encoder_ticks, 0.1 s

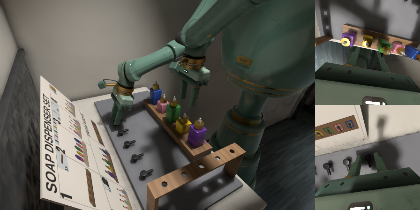R joints 28 6 -18 55 28 -72 33, 542 -216 45, 34 -1 -94, 0 -100 0, 38. L joints 92 -4 -127 94 -108 62 -99, 333 -34 185, 0 0 -100, 0 -100 0, 45. Torso joints 547. Base. Camera 687 368 493, -42 -73 -54, -88 48 4
2371,2111,1848,2677,2367,1231,2422,38,3098,2001,602,3117,820,2754,924,45,547,0,0,2048

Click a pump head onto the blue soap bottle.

2381,2109,1841,2639,2359,1268,2410,38,3098,2001,602,3116,820,2754,924,45,547,0,0,2048
